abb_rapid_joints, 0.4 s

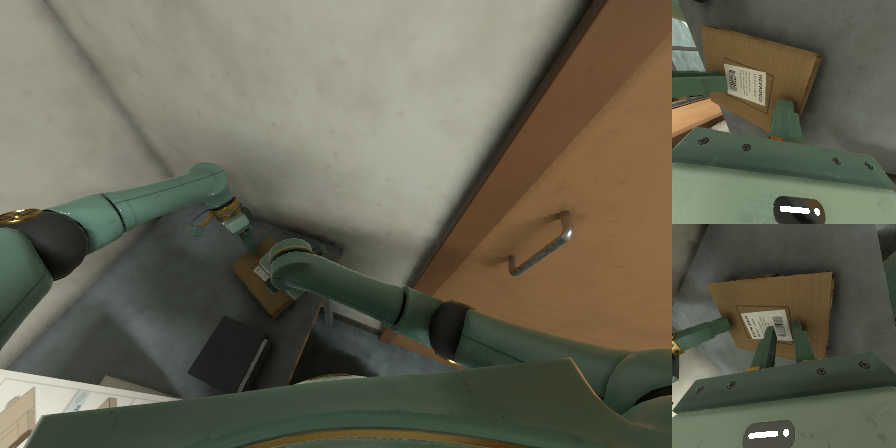R joints 30 -1 -64 90 43 -95 -40, 379 111 856, 29 29 -91, -65 -64 -41, 23. L joints 70 27 -95 56 133 -91 -2, 472 188 852, -36 -28 -89, 70 55 -45, 0. Torso joints 405. Base. Head -5 54. Camera 117 -7 1432, 59 -5 -81, -9 -100 0
T_ROB_R: MoveAbsJ [29.8,-1.5,-63.6,90.0,42.6,-95.4,-39.7], vmax, fine, tool0;
T_ROB_R: g_MoveTo 23.0;
T_ROB_L: MoveAbsJ [70.2,27.1,-95.1,55.8,133.3,-91.0,-1.8], vmax, fine, tool0;
T_ROB_L: g_MoveTo 0.0;
Set_torso [404.8];
Set_base [0.0,0.0,0.0];
Set_head [-5.2,53.8];

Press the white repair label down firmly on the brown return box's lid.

T_ROB_R: MoveAbsJ [34.1,-6.3,-63.1,81.9,51.5,-104.2,-37.3], vmax, fine, tool0;
T_ROB_R: g_MoveTo 23.5;
T_ROB_L: MoveAbsJ [69.7,26.6,-95.0,54.8,133.2,-90.9,-2.5], vmax, fine, tool0;
T_ROB_L: g_MoveTo 0.2;
